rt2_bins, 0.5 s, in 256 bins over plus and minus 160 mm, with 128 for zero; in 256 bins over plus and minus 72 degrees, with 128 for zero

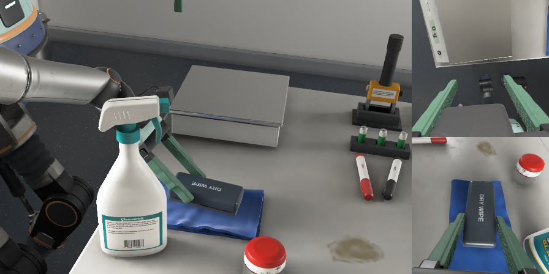R 553 -172 49, 71 -8 -70, -11 -99 0, 52. L 447 157 268, 0 0 -100, 0 -100 0, 80. Camera 725 -877 611, -18 83 -54, 97 23 3

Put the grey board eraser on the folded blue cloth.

0 127 127 120 128 128 128 104 128 128 128 128 128 128 0
